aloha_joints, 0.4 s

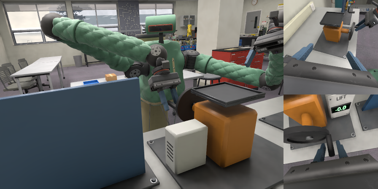R joints -31 126 36 125 -98 54 67, 721 -311 985, 56 0 -83, 0 -100 0, 35. L joints 75 27 -42 100 -95 78 -24, 829 -4 1131, 30 -75 -59, -95 -16 -27, 110. Torso joints 480. Camera 1243 -621 1242, -89 33 -32, 37 93 -6
[1.309, 0.479, -0.726, 1.738, -1.655, 1.365, -0.427, 1.00, -0.544, 2.206, 0.621, 2.186, -1.712, 0.941, 1.172, 0.32, 0.480]

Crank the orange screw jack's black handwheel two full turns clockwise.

[1.308, 0.479, -0.726, 1.738, -1.655, 1.364, -0.427, 1.00, -0.552, 2.211, 0.619, 2.183, -1.723, 0.936, 1.183, 0.32, 0.480]
